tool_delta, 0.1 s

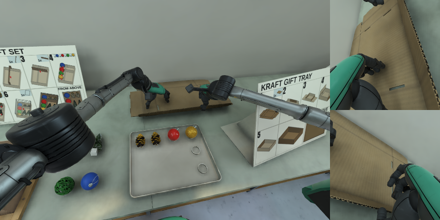R 186 431 476, 1 99 11, 5 -12 99, 27, tips 16 18 106, 16 77 107, 6 43 74, -10 40 66, -22 39 60. L -21 469 508, -4 99 11, -88 2 -48, 96, tips 15 10 122, 21 -104 125, 4 -104 125, -12 -104 122, -28 -101 104. Base. Head -14 38. Camera 484, 2 71 70, 100 -3 0

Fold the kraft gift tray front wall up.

R500512506500500504498t501500498i500500500m500500500r500500500l501500499 L504505511498501500488t503496500i500500500m502500502r500501500l500498500 B500500500
